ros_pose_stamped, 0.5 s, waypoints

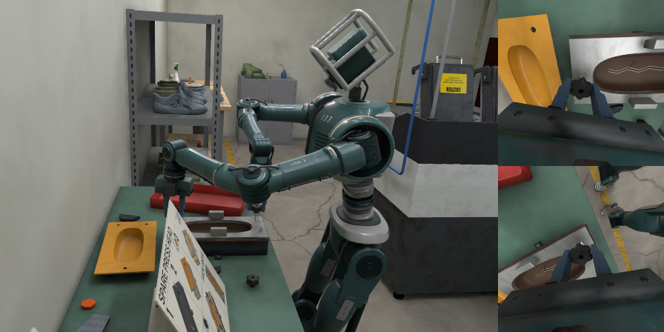R 316 30 121, 0 0 -100, -99 14 0, 36. L 580 112 119, 1 0 -100, -99 13 -1, 36. Base. Camera 379 1345 697, -2 -95 -31, -100 0 6
right_pose: {position: {x: 0.3164, y: 0.0305, z: 0.1209}, orientation: {x: -0.656, y: 0.755, z: -0.001, w: 0.001}}
right_gripper: {position: 0.0358}
left_pose: {position: {x: 0.5798, y: 0.1115, z: 0.1194}, orientation: {x: -0.658, y: 0.753, z: -0.004, w: 0.004}}
left_gripper: {position: 0.0358}
base: {forward: 0.0000, left: 0.0000, turn_left: 0.000}

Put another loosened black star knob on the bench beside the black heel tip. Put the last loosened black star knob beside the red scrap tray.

right_pose: {position: {x: 0.3521, y: -0.0120, z: 0.1406}, orientation: {x: -0.543, y: 0.840, z: -0.002, w: 0.003}}
right_gripper: {position: 0.0000}
left_pose: {position: {x: 0.5097, y: 0.1577, z: 0.1396}, orientation: {x: -0.647, y: 0.763, z: -0.004, w: 0.003}}
left_gripper: {position: 0.0000}
base: {forward: -0.0001, left: 0.0000, turn_left: 0.000}
